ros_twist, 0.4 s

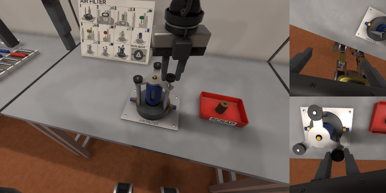R 383 -42 204, 0 0 -100, 11 -99 0, 27. L 331 229 314, 0 0 -100, 0 -100 0, 110. Base. Head 5 50. Camera 117 7 425, 64 6 -77, 9 -100 0

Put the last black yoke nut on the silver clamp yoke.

right_twist: {linear: {x: -0.004, y: 0.000, z: -0.009}, angular: {x: 0.00, y: 0.00, z: 0.00}}
right_gripper: {position: 0.015}
left_twist: {linear: {x: 0.000, y: 0.000, z: 0.000}, angular: {x: 0.00, y: 0.00, z: 0.00}}
left_gripper: {position: 0.110}
cmd_vel: {linear: {x: 0.000, y: 0.000}, angular: {z: 0.000}}
head: {pan: 0.00, tilt: 0.00}
